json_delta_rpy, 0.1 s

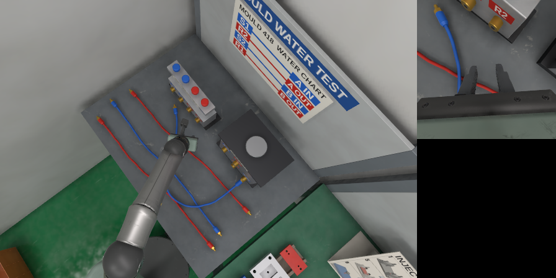R 723 188 65, 41 10 -91, 39 -92 7, 32. Camera 578 -2 1137, 17 10 -98, 55 -84 1

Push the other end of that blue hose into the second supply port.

{"arm": {"position": {"x": 9.7, "y": 19.5, "z": -1.6}, "rotation": {"roll": -0.6, "pitch": -0.3, "yaw": 3.4}}}
